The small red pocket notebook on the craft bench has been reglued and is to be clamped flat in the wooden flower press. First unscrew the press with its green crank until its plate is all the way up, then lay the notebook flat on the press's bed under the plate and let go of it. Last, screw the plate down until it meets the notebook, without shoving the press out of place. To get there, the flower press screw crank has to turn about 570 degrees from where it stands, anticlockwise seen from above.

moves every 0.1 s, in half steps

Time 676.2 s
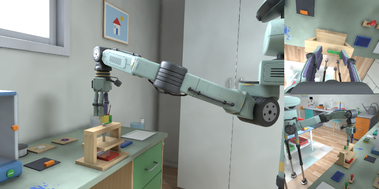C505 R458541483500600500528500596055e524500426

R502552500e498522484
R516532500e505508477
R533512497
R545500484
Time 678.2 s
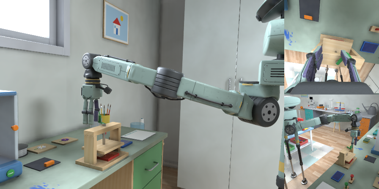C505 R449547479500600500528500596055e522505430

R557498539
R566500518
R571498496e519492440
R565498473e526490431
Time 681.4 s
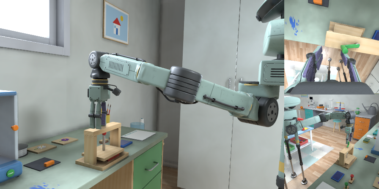C505 R459547459500600500528500596055e531505407

R465498501
R475498504
R483500504
R490500503
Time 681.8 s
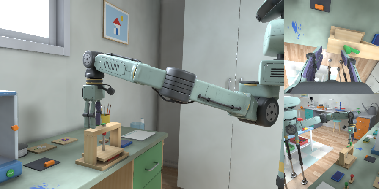C505 R454546460500600500529500596055e528506412

hold
hold
hold
R500478500
R502456498500498502540
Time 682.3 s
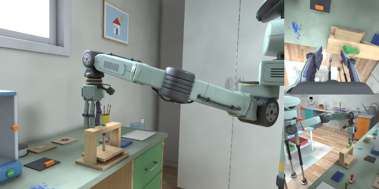C505 R454545460500600500529500596055e528505413

R517442492502498502540e513466492
R533444484502498500540e522466477
R548450477500500500540e528472462
R556458474500500500540e533478452
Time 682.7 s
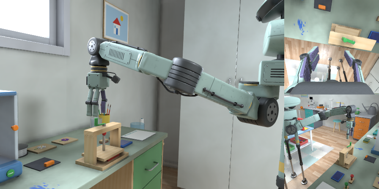C505 R460533457499600500528500596080e532498408

R554468473500500498540
R546474478
R526486488
R509496495
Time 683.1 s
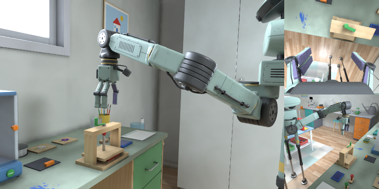C505 R470528453499600500528500596115e538496401

hold
hold
hold
hold
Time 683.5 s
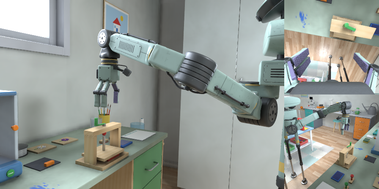C505 R470528452500600500528500596120e538496401

hold
hold
hold
hold
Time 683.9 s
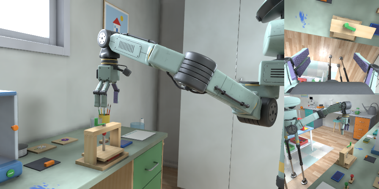C505 R470528453500600500528500596120e538496401

hold
hold
hold
hold
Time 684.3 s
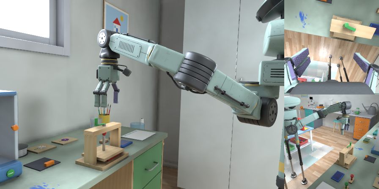C505 R470528453500600500528500596120e538496401

done
